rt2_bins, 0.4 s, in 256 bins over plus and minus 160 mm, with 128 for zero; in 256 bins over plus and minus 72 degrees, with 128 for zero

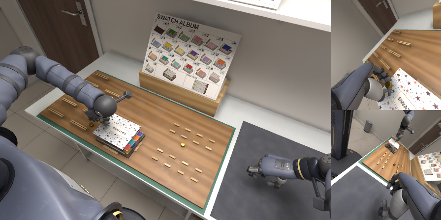R 465 -434 114, 0 0 -100, 0 100 0, 17, tips 17 24 107, 17 69 107, 6 43 74, -10 40 66, -21 39 60. L 405 210 92, -1 0 -100, -29 -96 0, 15, tips 15 -31 125, 24 -62 126, 6 -61 126, -10 -40 66, -22 -39 59. Base. Camera 92 -241 748, 58 29 -76, 48 -87 3

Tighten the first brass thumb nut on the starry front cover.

0 128 128 128 128 128 128 209 128 128 128 128 128 128 128 128 128 128 128 128 128 128 128 129 128 128 127 128 73 255 129 117 125 127 131 127 128 130 127 128 128 126 128 127 126 128 128 128
